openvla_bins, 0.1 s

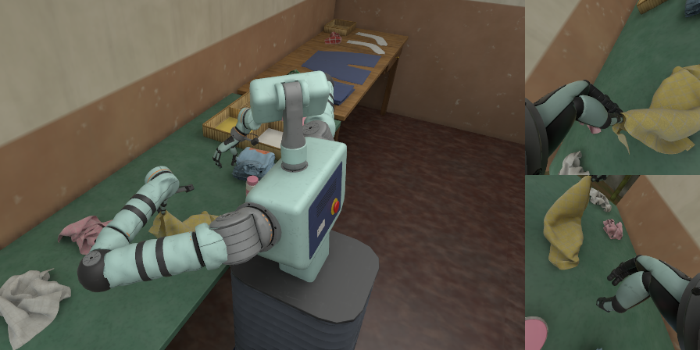R -138 -42 1452, -2 80 59, -97 14 -22, 35, tips 13 16 104, 18 63 105, 4 63 105. L -320 110 1206, -2 80 60, 56 50 -66, 0, tips 12 -32 105, 18 -39 104, 3 -38 105. Base. Camera 1016, 2 -80 -60

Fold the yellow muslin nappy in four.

128 128 128 128 128 128 111 128 128 128 128 128 128 128 128 128 121 133 133 128 128 128 1 128 128 128 128 128 128 128 128 128 128 128 128
